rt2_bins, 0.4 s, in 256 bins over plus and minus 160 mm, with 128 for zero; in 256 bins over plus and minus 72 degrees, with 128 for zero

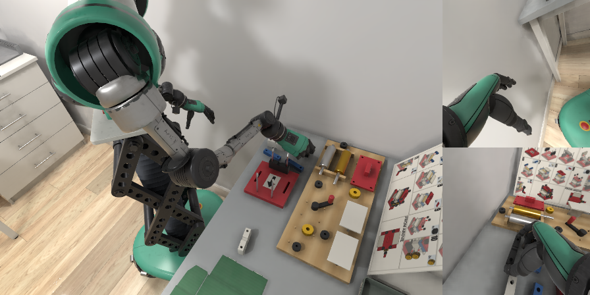R 510 -88 811, 35 31 -88, 66 -75 -1, 46, tips 15 4 124, 15 87 125, 6 43 74, -10 40 66, -21 39 60. L 185 247 744, 0 0 -100, -100 0 0, 96, tips 15 12 123, 21 -106 124, 4 -106 125, -13 -107 122, -28 -104 102. Base. Camera 126 -722 1579, 10 69 -72, 97 -24 -9

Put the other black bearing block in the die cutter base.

0 128 127 138 128 128 128 178 129 140 127 129 116 127 128 127 125 128 128 124 128 128 125 128 128 128 128 128 128 0 128 128 128 128 128 128 128 128 128 128 128 128 128 128 128 128 128 128
